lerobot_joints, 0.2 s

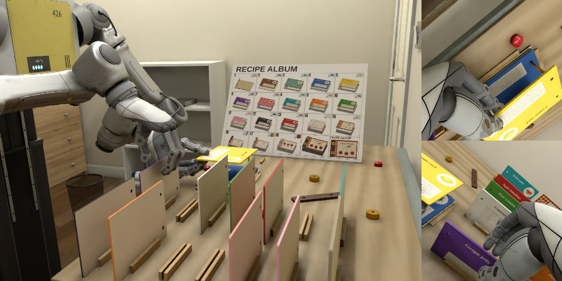R joints 49 58 -71 137 26 -84 86, 531 -159 954, 0 0 -100, 100 8 0, 24, tips 15 30 134, 25 71 135, 6 70 135, -11 71 131. L joints 34 18 -77 112 -19 -99 -97, 558 10 924, 100 2 3, -2 -7 100, 0, tips 17 -42 134, 25 -57 136, 7 -56 134, -11 -53 132. Torso joints 773. Base. Camera 912 -821 1198, -36 90 -25, 93 36 -4
{"right_j1.pos": 49.1, "right_j2.pos": 57.5, "right_j3.pos": -71.0, "right_j4.pos": 137.0, "right_j5.pos": 25.7, "right_j6.pos": -84.3, "right_j7.pos": 85.5, "right_grip.pos": 23, "right_thumb_x.pos": 15.2, "right_thumb_y.pos": 30.3, "right_thumb_z.pos": 134.3, "right_index_x.pos": 24.9, "right_index_y.pos": 70.7, "right_index_z.pos": 135.4, "right_middle_x.pos": 6.2, "right_middle_y.pos": 70.4, "right_middle_z.pos": 135.2, "right_ring_x.pos": -11.1, "right_ring_y.pos": 71.2, "right_ring_z.pos": 131.3, "left_j1.pos": 34.3, "left_j2.pos": 18.4, "left_j3.pos": -77.4, "left_j4.pos": 112.0, "left_j5.pos": -18.7, "left_j6.pos": -99.0, "left_j7.pos": -96.8, "left_grip.pos": 0, "left_thumb_x.pos": 17.1, "left_thumb_y.pos": -41.9, "left_thumb_z.pos": 134.1, "left_index_x.pos": 25.0, "left_index_y.pos": -57.0, "left_index_z.pos": 135.9, "left_middle_x.pos": 6.7, "left_middle_y.pos": -55.9, "left_middle_z.pos": 133.9, "left_ring_x.pos": -11.5, "left_ring_y.pos": -52.7, "left_ring_z.pos": 131.5, "t1.pos": 772.6, "forward.pos": 0.0, "left.pos": 0.0, "turn_left.pos": 0.0}

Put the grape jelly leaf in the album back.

{"right_j1.pos": 49.0, "right_j2.pos": 57.5, "right_j3.pos": -71.1, "right_j4.pos": 137.1, "right_j5.pos": 25.2, "right_j6.pos": -84.3, "right_j7.pos": 85.6, "right_grip.pos": 23, "right_thumb_x.pos": 14.8, "right_thumb_y.pos": 29.8, "right_thumb_z.pos": 134.1, "right_index_x.pos": 25.3, "right_index_y.pos": 71.3, "right_index_z.pos": 135.4, "right_middle_x.pos": 6.1, "right_middle_y.pos": 70.3, "right_middle_z.pos": 135.2, "right_ring_x.pos": -11.1, "right_ring_y.pos": 70.7, "right_ring_z.pos": 131.4, "left_j1.pos": 34.1, "left_j2.pos": 18.4, "left_j3.pos": -77.6, "left_j4.pos": 111.7, "left_j5.pos": -18.9, "left_j6.pos": -98.7, "left_j7.pos": -96.6, "left_grip.pos": 0, "left_thumb_x.pos": 16.1, "left_thumb_y.pos": -57.5, "left_thumb_z.pos": 128.9, "left_index_x.pos": 22.3, "left_index_y.pos": -45.3, "left_index_z.pos": 131.7, "left_middle_x.pos": 6.5, "left_middle_y.pos": -54.3, "left_middle_z.pos": 132.8, "left_ring_x.pos": -11.3, "left_ring_y.pos": -49.6, "left_ring_z.pos": 129.9, "t1.pos": 772.5, "forward.pos": 0.0, "left.pos": 0.1, "turn_left.pos": 0.0}
